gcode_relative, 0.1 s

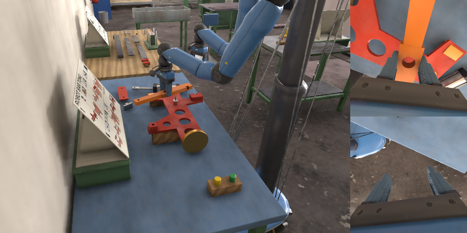R 301 -463 147, 0 0 -100, 80 -60 0, 78. L 469 -56 149, 0 0 -100, 63 -78 0, 44. Base. Camera 334 1144 765, 6 -84 -54, -100 -7 0

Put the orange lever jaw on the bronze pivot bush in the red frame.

T2 G91 G1 X-1.2 Y-23.8 Z1.6 A0.3 B-0.4 C-3.4 S33.8
